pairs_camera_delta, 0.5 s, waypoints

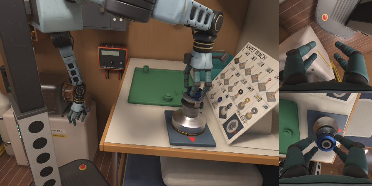R 189 -15 703, -5 88 47, 12 47 -87, 42, tips 18 -29 130, 19 30 130, -19 29 130, -19 -29 131. L -398 175 1296, -22 91 36, -46 23 -86, 46, tips 19 31 131, 19 -31 131, -19 -31 131, -19 31 131. Base. Camera 1358, 5 -88 -47

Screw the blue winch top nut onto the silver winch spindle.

R: position x=+0 y=+0 z=+0 rotation rx=+3.7 ry=-64.0 rz=-34.0 grip=-1 thumb thumb_x=+0 thumb_y=+0 thumb_z=+0 index index_x=+0 index_y=+0 index_z=+1 middle middle_x=+0 middle_y=+0 middle_z=+1 ring ring_x=+0 ring_y=+0 ring_z=+0 | L: position x=+0 y=+0 z=+0 rotation rx=+0.0 ry=+0.0 rz=-0.3 grip=+1 thumb thumb_x=+0 thumb_y=+0 thumb_z=+0 index index_x=+0 index_y=+0 index_z=+1 middle middle_x=+0 middle_y=+0 middle_z=+1 ring ring_x=+0 ring_y=+0 ring_z=+1 | base forward=+0 left=+0 turn_left=+0.0
